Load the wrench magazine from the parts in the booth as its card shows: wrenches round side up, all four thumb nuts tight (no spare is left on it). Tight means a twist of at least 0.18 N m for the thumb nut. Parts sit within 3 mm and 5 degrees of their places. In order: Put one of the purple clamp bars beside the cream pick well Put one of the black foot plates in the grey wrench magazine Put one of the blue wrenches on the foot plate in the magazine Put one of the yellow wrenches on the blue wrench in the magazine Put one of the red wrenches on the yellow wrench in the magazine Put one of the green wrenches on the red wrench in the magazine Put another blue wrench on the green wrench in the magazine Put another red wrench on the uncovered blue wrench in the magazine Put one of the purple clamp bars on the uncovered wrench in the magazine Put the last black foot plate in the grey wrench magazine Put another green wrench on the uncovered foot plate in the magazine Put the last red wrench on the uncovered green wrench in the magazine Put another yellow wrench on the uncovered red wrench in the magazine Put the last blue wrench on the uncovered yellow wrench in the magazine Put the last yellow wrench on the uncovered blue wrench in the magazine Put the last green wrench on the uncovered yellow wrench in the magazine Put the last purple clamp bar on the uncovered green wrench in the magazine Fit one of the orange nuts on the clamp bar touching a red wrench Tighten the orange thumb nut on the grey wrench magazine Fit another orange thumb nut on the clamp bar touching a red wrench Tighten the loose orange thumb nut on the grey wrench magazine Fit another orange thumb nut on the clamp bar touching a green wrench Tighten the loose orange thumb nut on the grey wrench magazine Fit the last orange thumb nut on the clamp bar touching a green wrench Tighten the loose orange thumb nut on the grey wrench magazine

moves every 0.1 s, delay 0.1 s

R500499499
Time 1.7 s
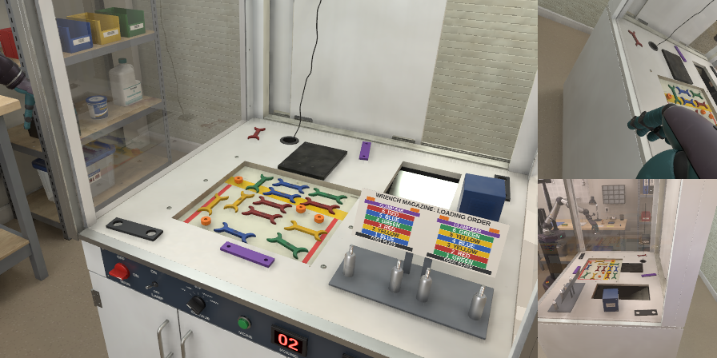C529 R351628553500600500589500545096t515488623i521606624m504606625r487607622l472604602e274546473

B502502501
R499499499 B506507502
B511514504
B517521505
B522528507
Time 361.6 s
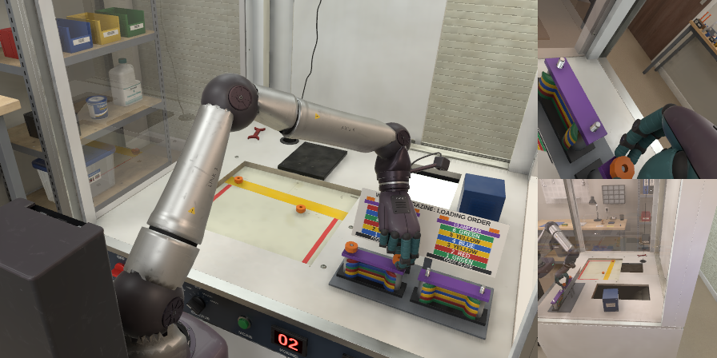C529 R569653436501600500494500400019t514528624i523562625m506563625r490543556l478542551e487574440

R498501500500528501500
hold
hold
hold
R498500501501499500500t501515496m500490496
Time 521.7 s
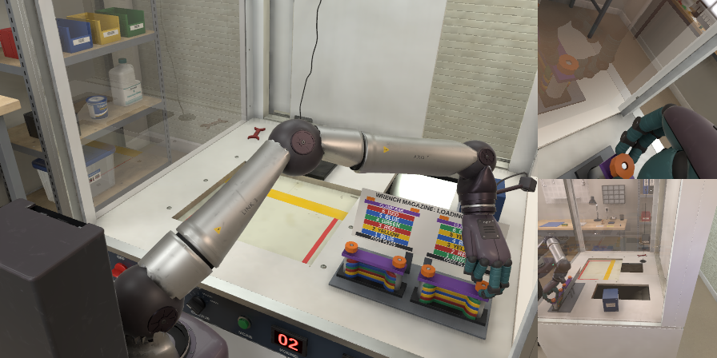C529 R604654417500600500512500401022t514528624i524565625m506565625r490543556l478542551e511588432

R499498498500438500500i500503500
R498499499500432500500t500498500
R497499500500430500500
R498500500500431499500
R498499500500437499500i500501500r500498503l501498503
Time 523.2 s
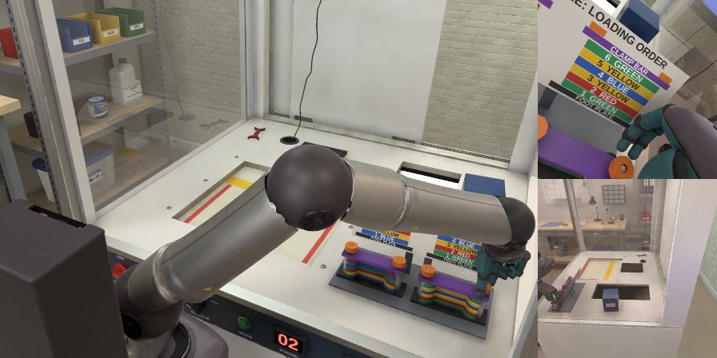C529 R604654417500600499557501582031t515524624i524569625m506570625r490541565l479539559e512571367

R499498499
hold
hold
R498500500500501500500t500502500i500499500m500498500
R498500500500502500500t500504500i500496500m500496500
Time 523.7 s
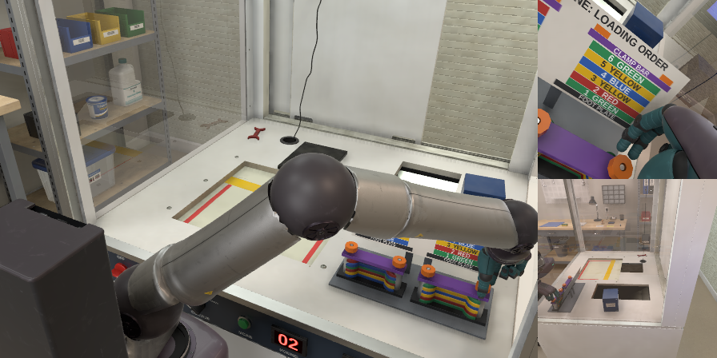C529 R604654417500600500555500584031t515524624i524569625m506570625r490541566l479539560e513573364

R498500500500503500500
R499499499500507500500t500504500i500496500m501496500
R499500500500524500500t500499500i500501500m501500500
R499500501499543500500t501510498i499497499m500496499r500500499l500500499
R498500501499553500500t502525492i498489497m499490496r500500497l500500497
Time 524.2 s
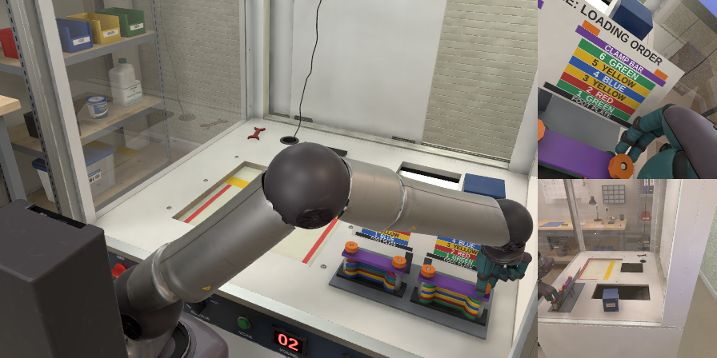C529 R604654417499600500568501573024t515527624i524566625m507565625r490541566l479539560e512570367

R499498501500553499500t505538483i497482494m499483492
R500497501500550498500t506537483i498483494r500500497l501500497
R500497501500549499500t508537483i498481493m499482492r500500497l501501497
R500497502500549499500t507530486i498484494m499489495
R500497501499552499500t508525489i497488496m500491497r500500497l500500498
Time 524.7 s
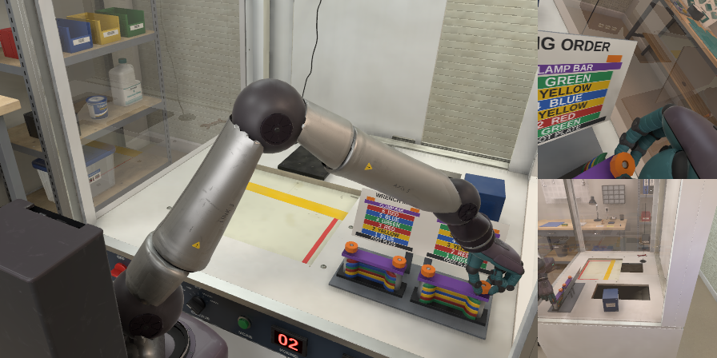C529 R604655417498600501600502498010t510535622i525560624m505558622r490541561l479540555e500561402

R500497501499558499500t508519493i497491497m500494498l500500498
R501497501498564499500t508513496i498494498m500497499r500501497l500500498
R501497501498568499500t507509498i498496499m500499500l500501498e513545560
R501498501498570499500t507506499i499497500m501501501r500501498
R501498501498570499500t507505500i499499500m501501501r500501498l500501499
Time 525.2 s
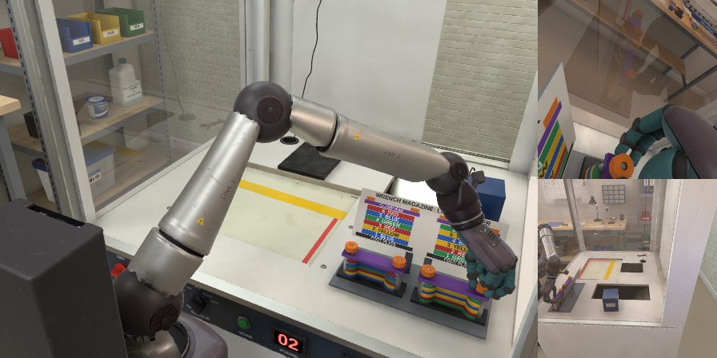C529 R604654417499600501566502425016t511531624i524562625m505560624r490541558l479540552e499571426

R500499501499563499500t507504499m501501500r500501499l500501500
R500499501499542500500t506503499i499499499m500501500r500500501l500500501
Rr500500503l500499502
Rt506506499m500499500r500499503l501499503
Rt505512497i499494498m500496498
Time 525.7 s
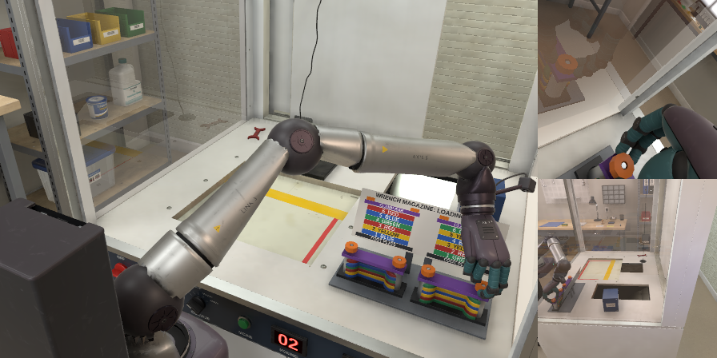C529 R604654417500600500504500400021t513528624i523565625m506563625r490542559l478540553e512590433

Rt504521494i499490498m500492497
Rt503525491i498488496m500489495r500501499l500501499
Rt501511497i499495498m500495498r500500499l500500499
R500499499500498500500t500498500i500501500m500501500r500499500
R501499499500482500500t500496500i500503500m500503500r500500501l500499501
R501499499500459500500t500495500i500505500m500505500
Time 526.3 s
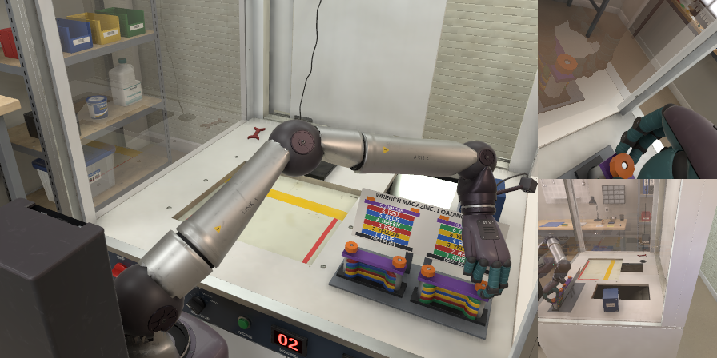C529 R604654417500600500509500400022t514527624i524565625m505564625r490541560l479540554e512589433

R500498499500441500500i500504500
R498498500500433500500i500502500
R497499500500430500500
R498500500500430500500t501500500m500502500r500500502l500500502
R498500500500435499500m501502500r500498503l500500503
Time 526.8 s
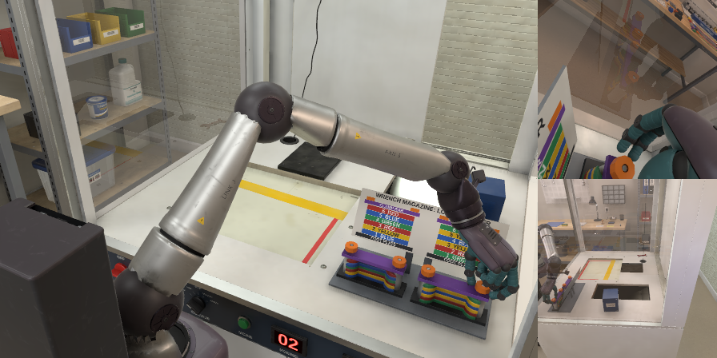C529 R604654417498600500580501440029t514524624i524569625m505568625r490542560l478540555e500572427

R499499500501442498500i500501500r500498503
R499498500501448498500r500499503
R500497500501451499500r500500503l501499502
R500497500501451499500
R500497499501450499500e523514419
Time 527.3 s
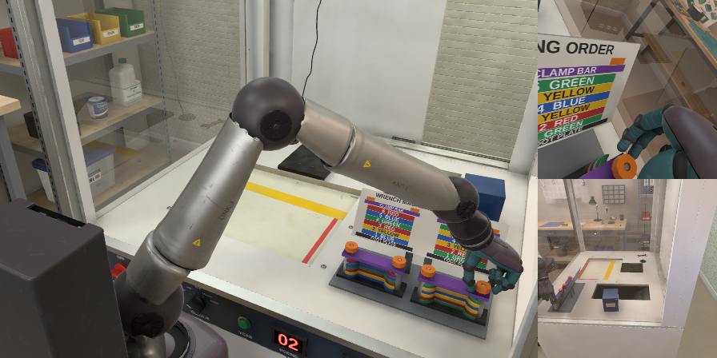C529 R604655418499600499598502519031t515524624i524570625m506570625r491540565l479539559e501561397

R500497499501445499500
R500497498502441499500
R500495497503454499500
R500496497503474499500
R499497498502490500500
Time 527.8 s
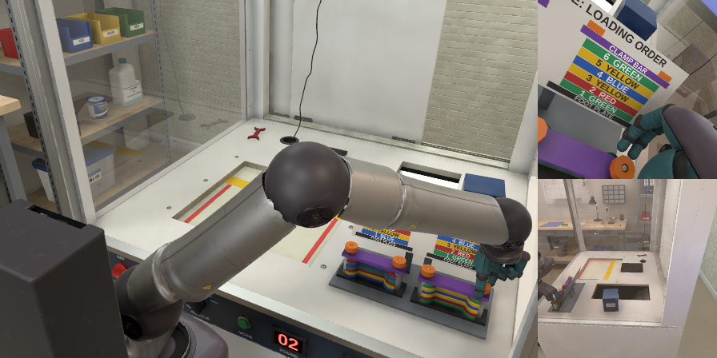C529 R604654417500600499557500582031t515524624i524570625m506570625r491540566l479539559e513572365

hold
hold
hold
R498499500500501500500t500504500i500496500m500496500
R498499500500502500500
